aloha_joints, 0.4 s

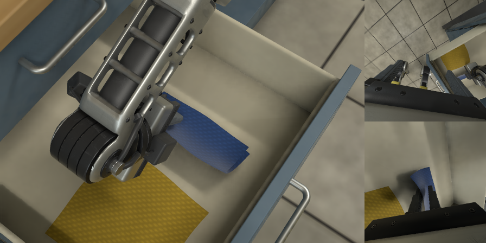R joints 59 56 -90 96 -110 104 -89, 313 -379 561, -45 -42 -79, -58 -53 62, 16. L joints 93 4 -83 88 93 -98 84, 400 -56 788, 0 0 -100, 0 -100 0, 110. Torso joints 187. Camera 344 -72 1218, -7 -42 -90, -99 16 0
[1.621, 0.076, -1.444, 1.528, 1.616, -1.703, 1.459, 1.00, 1.035, 0.985, -1.578, 1.672, -1.923, 1.821, -1.551, 0.15, 0.187]

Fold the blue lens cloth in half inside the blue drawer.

[1.621, 0.076, -1.444, 1.528, 1.616, -1.703, 1.459, 1.00, 1.049, 0.962, -1.571, 1.661, -1.912, 1.842, -1.546, 0.26, 0.187]
